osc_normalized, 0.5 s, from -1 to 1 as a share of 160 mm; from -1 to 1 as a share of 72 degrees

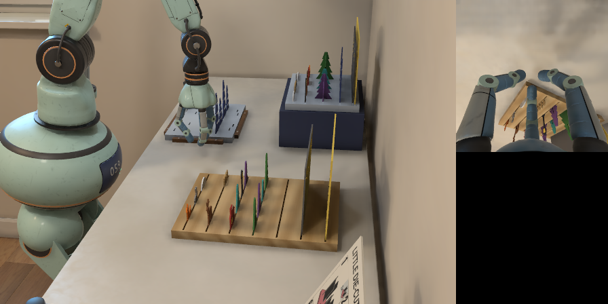R 294 30 87, -1 -4 -100, 100 -1 -1, 24, tips 0 -20 146, 17 10 146, -17 10 146. Base. Camera 629 -1349 712, -17 89 -43, 98 17 -3

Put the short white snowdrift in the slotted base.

[0.194, -0.638, -0.016, -0.005, -0.004, 0.000, 0.67, 0.000, 0.000, 0.000, 0.000, 0.000, 0.000, 0.000, 0.000, 0.000, 0.000, 0.000, 0.000]
